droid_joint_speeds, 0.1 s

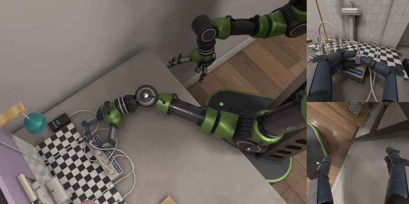R joints -23 -15 118 19 -110 30, 375 -61 677, 43 18 -88, 90 -14 41, 126, tips 0 -75 146, 12 74 147, -12 74 147. L joints -9 4 89 -74 -40 168, 629 336 820, 34 93 -13, 93 -35 -5, 8, tips 0 13 129, 12 -12 130, -12 -11 131. Torso joints 496. Camera 379 499 1684, 9 -37 -92, -98 -20 -2

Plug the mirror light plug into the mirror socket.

[0.00, 0.00, -0.01, 0.00, 0.00, 0.00, 0.00, 0.000, 0.000, 0.000, 0.000, 0.000, 0.000, 0.000, 0.000, 0.000, 0.00, 0.00, 0.03, 0.09, -0.02, -0.11, 1.00, 0.000, 0.000, 0.000, 0.000, 0.000, 0.000, 0.000, -0.012, 0.000, 0.000]
